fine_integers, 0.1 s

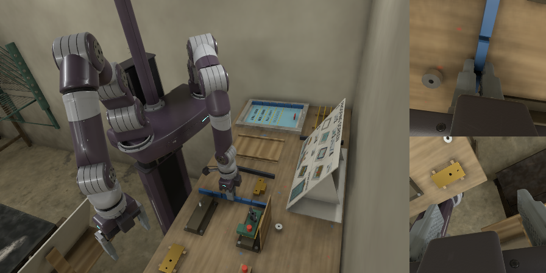R 322 -434 297, 0 0 -100, 0 -100 0, 94. L 294 1 28, 0 0 -100, 29 -96 0, 11. Base. Camera 822 -565 904, -60 55 -59, 75 65 -15
32193,-43369,29664,-31398,0,39,9400,29407,114,2751,-31044,-4606,56,1073,0,0,0

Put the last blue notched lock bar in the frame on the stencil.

32223,-43378,29635,-31417,0,22,9400,29427,90,2679,-31050,-4608,62,0,12,-18,0
